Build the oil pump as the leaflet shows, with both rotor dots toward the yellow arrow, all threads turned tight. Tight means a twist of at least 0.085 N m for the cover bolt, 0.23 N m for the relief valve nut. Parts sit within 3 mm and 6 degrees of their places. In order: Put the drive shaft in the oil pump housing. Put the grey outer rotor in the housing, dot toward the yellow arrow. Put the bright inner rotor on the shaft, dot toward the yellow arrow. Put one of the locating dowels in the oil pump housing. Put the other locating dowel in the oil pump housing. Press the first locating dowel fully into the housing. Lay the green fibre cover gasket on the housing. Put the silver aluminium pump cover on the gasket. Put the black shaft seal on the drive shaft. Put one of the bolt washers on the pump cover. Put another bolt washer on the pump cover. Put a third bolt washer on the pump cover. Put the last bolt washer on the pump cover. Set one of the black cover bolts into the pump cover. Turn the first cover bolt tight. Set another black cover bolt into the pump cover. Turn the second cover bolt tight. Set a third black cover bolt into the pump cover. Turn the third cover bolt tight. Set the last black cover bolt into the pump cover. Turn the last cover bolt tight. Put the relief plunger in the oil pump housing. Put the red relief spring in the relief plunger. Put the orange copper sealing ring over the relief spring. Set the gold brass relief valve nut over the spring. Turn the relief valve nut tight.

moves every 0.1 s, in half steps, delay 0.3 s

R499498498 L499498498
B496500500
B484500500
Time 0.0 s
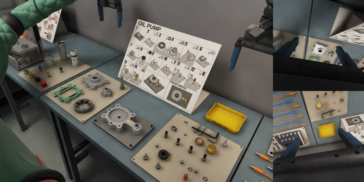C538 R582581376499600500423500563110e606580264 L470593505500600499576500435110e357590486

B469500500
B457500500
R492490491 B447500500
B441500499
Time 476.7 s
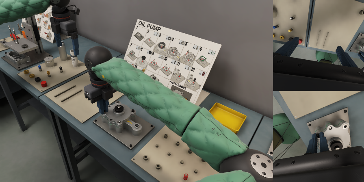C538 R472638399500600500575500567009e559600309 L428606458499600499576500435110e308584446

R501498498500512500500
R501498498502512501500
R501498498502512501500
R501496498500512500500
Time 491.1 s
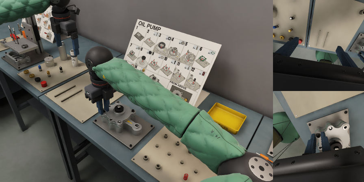C538 R472638399500600500571500571015e559603310 L428606458499600499576500435110e308584446

R499496496500492500500
R499496496500470500500
R499496498500448500500
R501498498500436500500
R501498496500436500500
R501498496502436501500
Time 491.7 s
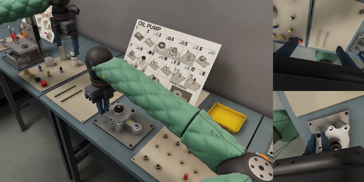C538 R472638399500600500560500580015e559603310 L428606458499600499576500435110e308584446

R501496496502434501500
R501496498500436500500
R501496498500436500500
R499498498500444500500
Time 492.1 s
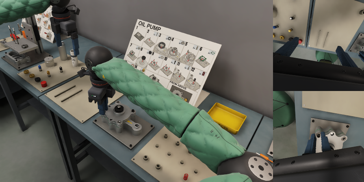C538 R471638399500600500518500598015e559603309 L428606458499600499576500435110e308584446

R499498498500466500500
hold
hold
hold
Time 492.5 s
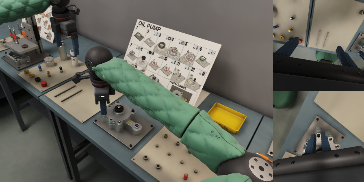C538 R471638398500600500476500597015e559603310 L428606458499600499576500435110e308584446

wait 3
R501498496500500500494
hold
hold
R499496498500500500497
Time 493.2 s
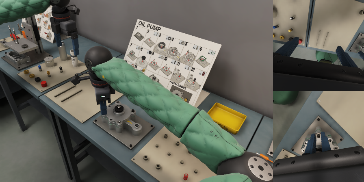C538 R471638398500600500475500597015e559603310 L428606458499600499576500435110e308584446

hold
hold
R499496496500500500497
R501496498
hold
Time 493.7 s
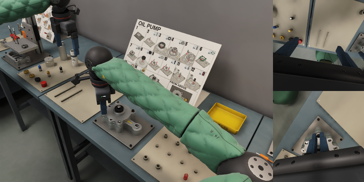C538 R471638399500600500475500597009e559603310 L428606458499600499576500435110e308584446

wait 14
R499496498500502500500
R499496498500510500500
R501496498500518500500
R501496498502522501500
R501496498502516499500
R499496498501510498500
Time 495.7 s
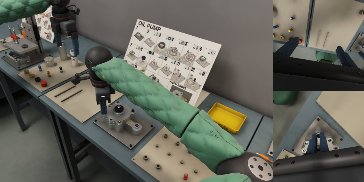C538 R471638399500600499479501598009e559603310 L428606458499600499576500435110e308584446

R499496498500508500500
R499496498499508502500
R501496496500508500500
R501496496500508500500
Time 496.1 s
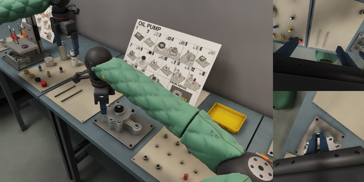C538 R471638399500600500489500599009e559603310 L428606458499600499576500435110e308584446

R501496496500508500500
R501496498500508500500
R501496498500510500500
R499496498502516501500
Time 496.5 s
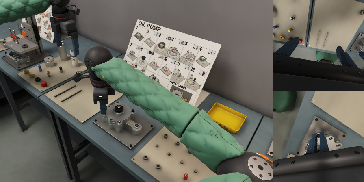C538 R471638399500600500494500600009e559603310 L428607458499600499576500435110e308584446

R499496498502522501500
R501496498500524500500
R501496498500522500500
R501496498500522500500
